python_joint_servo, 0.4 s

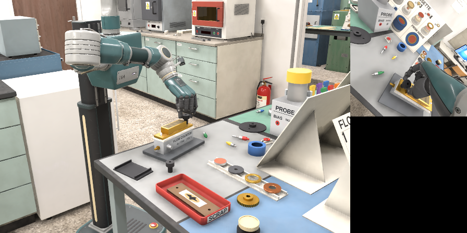R joints 110 42 -109 133 -120 81 -79, 450 -66 111, 0 0 -100, 100 -9 0, 2, tips 1 35 124, 27 60 125, 6 45 70, -9 41 62, -22 40 56. Torso joints 656. Base. Camera 1084 -1032 524, -54 77 -34, 82 57 -2
arm.servo_j([1.922, 0.734, -1.906, 2.328, -2.101, 1.413, -1.378])
arm.gripper.move(0.002)
arm.move_thumb(0.001, 0.035, 0.124)
arm.move_index(0.027, 0.060, 0.125)
arm.move_middle(0.006, 0.045, 0.070)
arm.move_ring(-0.009, 0.041, 0.062)
arm.move_little(-0.022, 0.040, 0.056)
torso.move(0.656)
base.move(0.000, 0.000, 0.000)

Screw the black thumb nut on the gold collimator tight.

arm.servo_j([1.922, 0.734, -1.906, 2.328, -2.100, 1.414, -1.377])
arm.gripper.move(0.000)
arm.move_thumb(0.017, 0.040, 0.122)
arm.move_index(0.017, 0.056, 0.123)
arm.move_middle(0.006, 0.044, 0.069)
arm.move_ring(-0.010, 0.041, 0.062)
arm.move_little(-0.021, 0.041, 0.055)
